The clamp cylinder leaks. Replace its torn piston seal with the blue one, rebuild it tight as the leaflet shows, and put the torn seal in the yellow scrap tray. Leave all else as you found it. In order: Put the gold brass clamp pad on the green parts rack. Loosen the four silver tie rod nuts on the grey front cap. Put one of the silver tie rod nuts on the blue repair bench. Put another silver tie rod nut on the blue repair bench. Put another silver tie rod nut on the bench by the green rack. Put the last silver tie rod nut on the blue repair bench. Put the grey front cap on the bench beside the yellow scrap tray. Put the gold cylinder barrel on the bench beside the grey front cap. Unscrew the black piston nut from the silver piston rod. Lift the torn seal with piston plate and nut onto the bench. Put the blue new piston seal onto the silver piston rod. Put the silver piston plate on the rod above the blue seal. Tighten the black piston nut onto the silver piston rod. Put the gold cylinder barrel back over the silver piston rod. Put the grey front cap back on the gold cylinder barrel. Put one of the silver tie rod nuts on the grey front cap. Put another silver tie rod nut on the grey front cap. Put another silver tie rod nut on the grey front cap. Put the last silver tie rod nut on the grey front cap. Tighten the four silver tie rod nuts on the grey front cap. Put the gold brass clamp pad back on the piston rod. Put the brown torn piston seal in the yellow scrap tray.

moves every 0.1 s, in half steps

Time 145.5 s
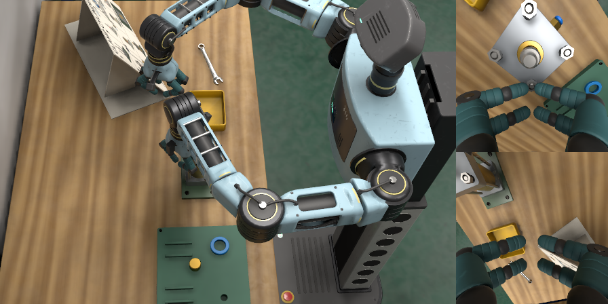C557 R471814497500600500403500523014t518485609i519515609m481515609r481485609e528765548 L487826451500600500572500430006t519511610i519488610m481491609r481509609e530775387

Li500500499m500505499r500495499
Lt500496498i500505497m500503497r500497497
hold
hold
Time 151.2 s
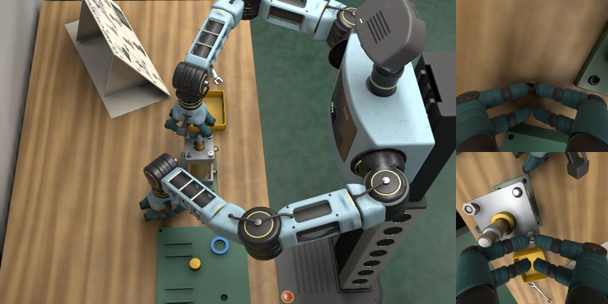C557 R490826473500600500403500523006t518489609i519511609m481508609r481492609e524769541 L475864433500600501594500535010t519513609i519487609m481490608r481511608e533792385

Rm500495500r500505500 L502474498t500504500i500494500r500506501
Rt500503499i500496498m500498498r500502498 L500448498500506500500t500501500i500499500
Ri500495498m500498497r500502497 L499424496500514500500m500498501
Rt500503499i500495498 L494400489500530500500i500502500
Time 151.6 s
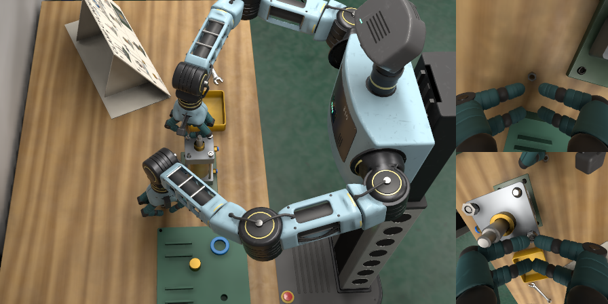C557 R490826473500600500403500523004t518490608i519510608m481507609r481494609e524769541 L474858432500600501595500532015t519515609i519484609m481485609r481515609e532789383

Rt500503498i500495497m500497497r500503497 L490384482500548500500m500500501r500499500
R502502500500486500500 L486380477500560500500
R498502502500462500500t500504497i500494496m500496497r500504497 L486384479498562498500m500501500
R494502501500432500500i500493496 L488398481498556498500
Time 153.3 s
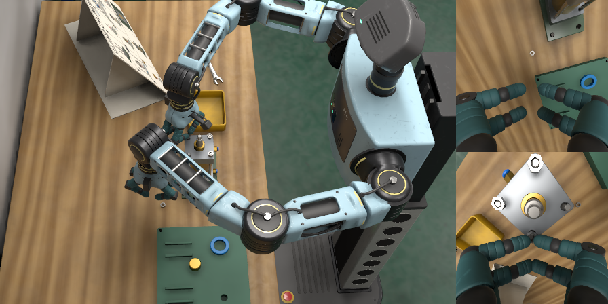C557 R485825471500600500438500421003t519491609i519510610m481506607r481495607e523771538 L470825426500600500597500477014t519515609i519485609m481485609r481515609e532774381

R502480502500504500500t500506496i500490492m500493495r500507495
R496472509500518500500i500491493m500494496r500506496
R489476522500538500500t500505497r500505496 L504500501
R477492540500570500500i500492493m500495496 L514498509
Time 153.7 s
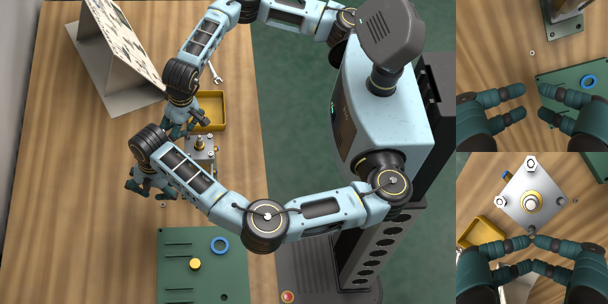C557 R484822472500600500432500427003t519491609i519510610m481506608r481495608e524769538 L470825426500600500597500477014t519515609i519485609m481485609r481515609e532774381

R468514557500596500500 L527496518
R460544567500614500500t500504497i500492494m500495497r500505497e508512528 L546492534
R457568571500622502500 L562488545
R457588571500624502500 L580486557
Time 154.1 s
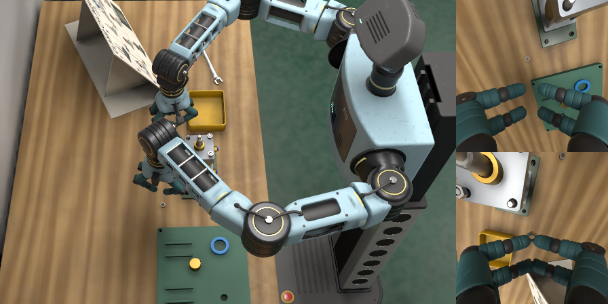C557 R478827482501600500402501479003t519491609i519510609m481506608r481494608e525771543 L476824431500600500597500477014t519515609i519485609m481485609r481515609e533774379

R459602571500624502500i500493494 L593484564
R459610571500622502500 L598484567
R459612569502620502500 L598484569
R462604566502612502500 L593490566
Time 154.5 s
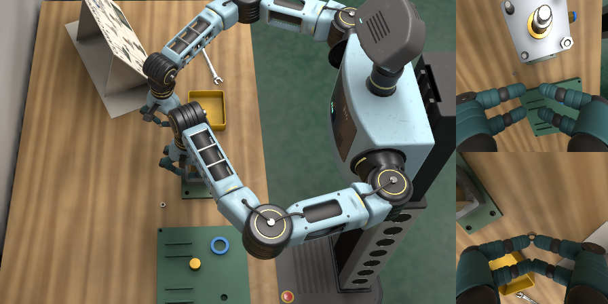C557 R470845494500600500413500550003t519490609i519510609m481506608r481494608e526778546 L491821442499600500597501477014t519515609i519485609m481485609r481515609e533773377

R468594557500600502500 L582496558
R477582540500572502500 L559514541
R487570524500544502500 L534530521
R496550509 L516534510
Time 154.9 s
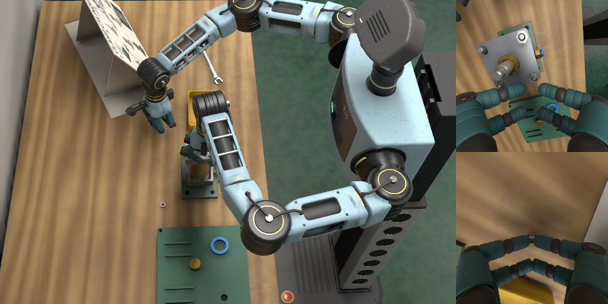C557 R465860503501600500446501584003t519490609i519510609m481506608r481494608e526785545 L502823450500600500597500477014t519515609i519485609m481485609r481515609e532774380

R500530502502506502500 L506528501
R502514498
hold
hold
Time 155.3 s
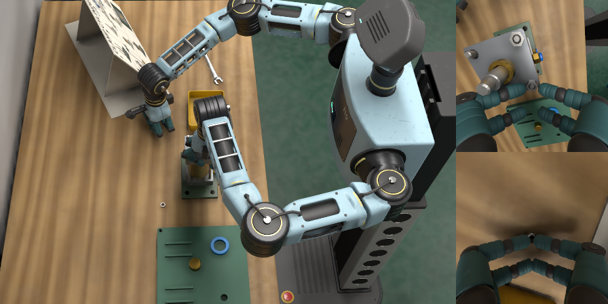C557 R465864503500600500449500586003t519490609i519510609m481506608r481494608e526787544 L503827450500600500597500477014t519515609i519485609m481485609r481515609e532775380

hold
hold
Rt500502499i500496498m500498499r500502499 Lt500495500i500505500m500505500r500495500
Rt500500501i500499500m500501500r500501500
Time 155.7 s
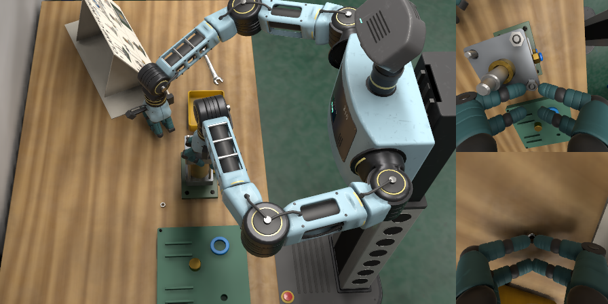C557 R465864503500600500449500586003t519491609i519510609m481506608r481494608e526787544 L503827450500600500597500477013t519515609i519485609m481485609r481515609e532775380

Rt500498500i500502500m500502500r500498500 Lt500495500i500505500m500505500r500495500
R502496500t500495500i500505500m500504500r500496500 L502500498500502500500t500501500i500499500m500505500r500495500
R502484500t500493500i500506500m500507500r500492500 Lm500505499r500495500
R502466500500502500500t500496500i500504500 L502502500500500500500m500505500r500495500
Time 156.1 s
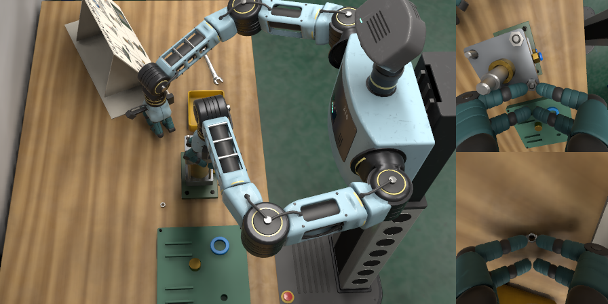C557 R465864503500600500449500586012t519486609i519514609m481510609r481490609e526787544 L503827450500600500597500476009t519513610i519487610m481492609r481508609e532775379

R502438498500512500500t500499500r500495500 Lt500499499i500501499m500500499r500500499
R505416497500526500500 L504500499500500500500t500496498i500505497m500503497r500498497
R505394495500550500500m500501500
R507382495500570500500 L502498498500496500500
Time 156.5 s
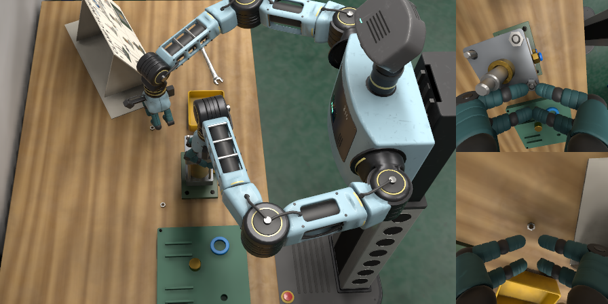C557 R465852503499600500460499592015t519485609i519515609m481514609r481486609e527782547 L503827450500600501597500477006t519511608i519489608m481494608r481507608e532776379

R507378493498580500500 L504500499500476500500i500503499
R507386495500580498500 L508500500500450500500r500498499
R506404493500568498500e501454496 L512500500500414500500
R505422495500556498500 L516500501500384500500
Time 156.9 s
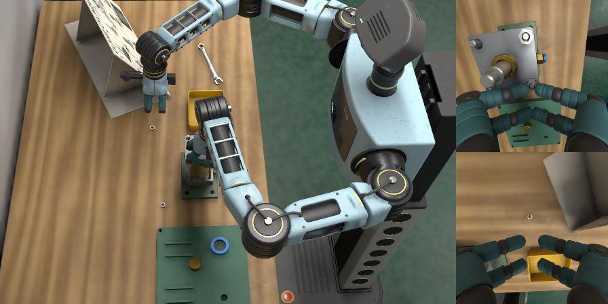C557 R466832502499600500504500600015t519485609i519515609m481515609r481485609e527774549 L504826450500600501600500501005t519511608i519489608m481494608r481507608e532776379

R503446496500538498500 L520500504498364500500
R502464498500526498500 L521500508498356500500
R500482498 L518502512498354500500t500497499r500497499
R500492498500506500500 L515502515500352500500t500497498i500502499m500503498r500497498
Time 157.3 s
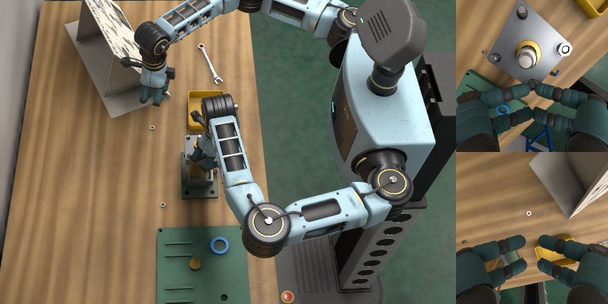C557 R466825502500600500522500597015t519485609i519515609m481515609r481485609e527770548 L507826451500600500576500565005t519511608i519490608m481494608r481507608e532776379

L512502519500352500500t500496498i500503499m500504498r500496498
R502498498 L510500520500358498500m500505497r500496497e492496521
L507498518500390498500t500496498i500504498r500495497
L504496511500426500500m500506496r500494496
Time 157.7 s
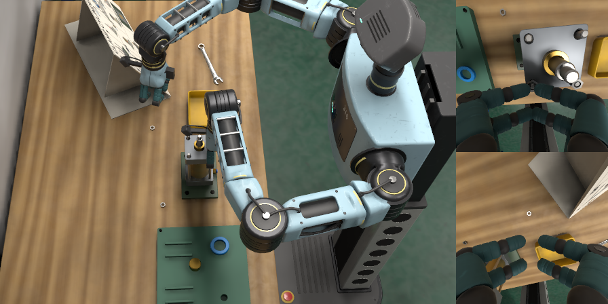C557 R466825501500600500524500597015t519485609i519515609m481515609r481485609e527770548 L508826455500600500502500600004t519510608i519490608m481495608r481506608e531775382

L503496507500456500500t500495497i500506497
L502494502500470500500i500507496m500507495r500493495
L502494500500482500500
Lt500497498i500504497m500505497r500495497
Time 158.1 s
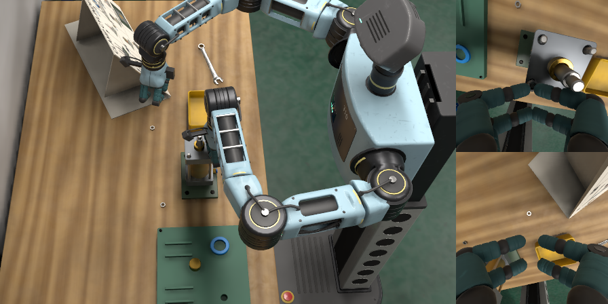C557 R466825502500600500524500597015t519485609i519515609m481515609r481485609e527770548 L508826456500600500473500596003t519510608i519490608m481495608r481506607e531775383

Li500503498m500503498r500497498
L502498498
hold
Lr500496498
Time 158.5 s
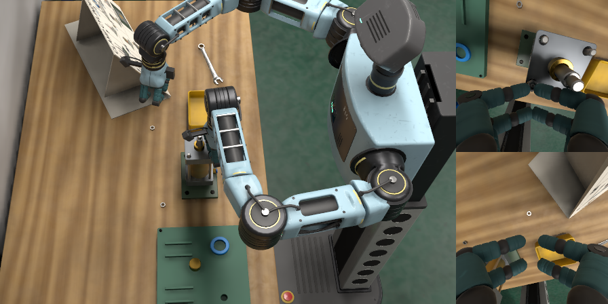C557 R466825501500600500524500597015t519485609i519515609m481515609r481485609e527770548 L508825456500600500472500596003t519510608i519490608m481495608r481506608e531774383

hold
L502498498
L502490498t500498499i500503498m500503498r500497498
L502480498500498500500
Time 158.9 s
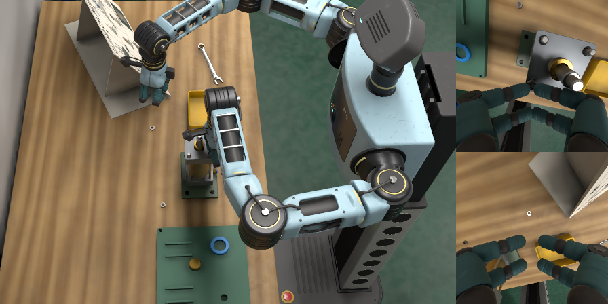C557 R466825501500600500524500597015t519485609i519515609m481515609r481485609e527770548 L508825456500600500472500596003t519509608i519490609m481494608r481506608e531774383

L503460495500492500500i500502499
L504448489500480500500m500502499r500498499
L506456471500450500500t500499500
L508476453500418500500i500503498m500503498
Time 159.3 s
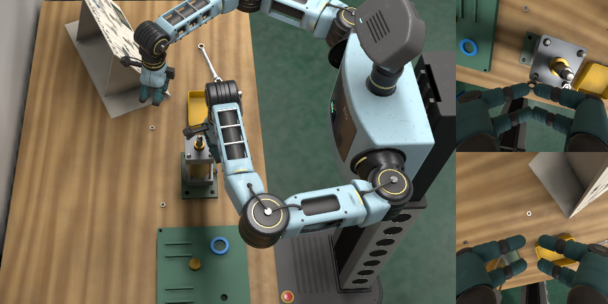C557 R466825501500600500524500597015t519485609i519515609m481515609r481485609e527770548 L509818455500600500461500592003t519509608i519490609m481494609r481507608e532771382

L509496438500396500500t500498499r500497498
L509512435500388500500i500504497m500504497r500496497
L509540437500390498500t500497498m500505497r500495497
L510572443500398498500i500505497
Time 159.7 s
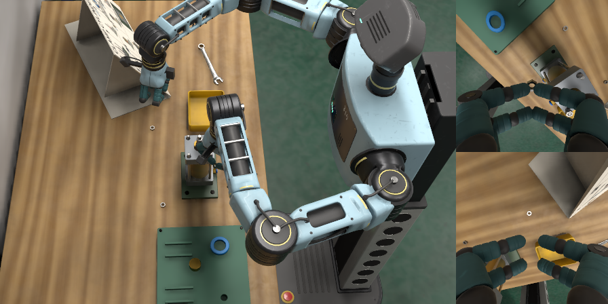C557 R466824501500600500524500597015t519485609i519515609m481515609r481485609e527770548 L510819444499600501415499552003t519509609i519490609m481494608r481506608e535772372

L508602453498416498500t500496497i500506496m500506496r500494496
L505620464498436500500
L506628473498452500500
L506630479500460500500t500496498
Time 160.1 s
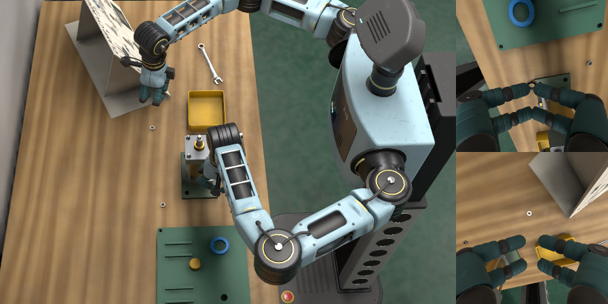C557 R466824501500600500524500597015t519485609i519515609m481515609r481485609e527770548 L510838437501600500401500511003t519509608i519490609m481495608r481506608e539780366

L506620481500466500500e512548490
L506608483500472500500e509542498
L505588487500480502500e506532501
L504570493500488502500
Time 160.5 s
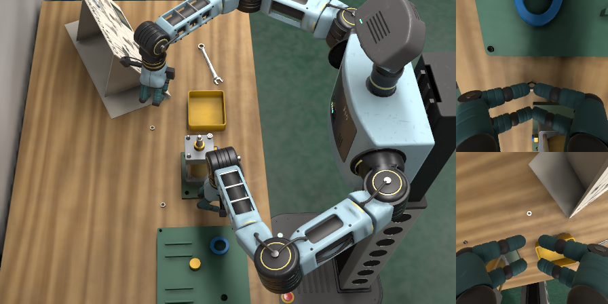C557 R466824501500600500524500597015t519485609i519515609m481515609r481485609e527770548 L511858434501600500400501493003t519509609i519490609m481495608r481506608e540788365

L502548498
L504530501
L502514500t500497498i500505497m500505497r500495497
Lt500498498i500503498m500503498r500497498
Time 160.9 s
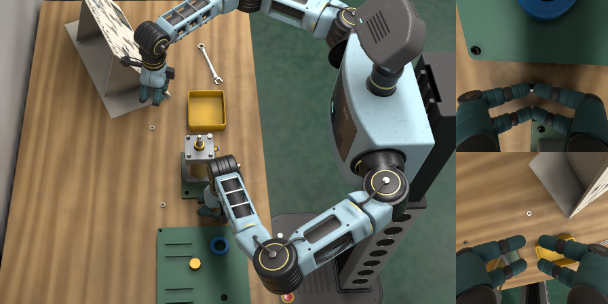C557 R466824501500600500524500597015t519485609i519515609m481515609r481485609e527770548 L511864434500600500400500490003t519509609i519490609m481495608r481506608e541791366

Lt500498499
hold
Lt500497499i500504498
L502500500t500497498i500505497m500505497r500495497
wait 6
Lm500504497r500496497
Lr500497497
R509494494 Lt500499500i500502499m500501499r500499499
R519486486 L502502498t500501500i500499500m500498500r500502500
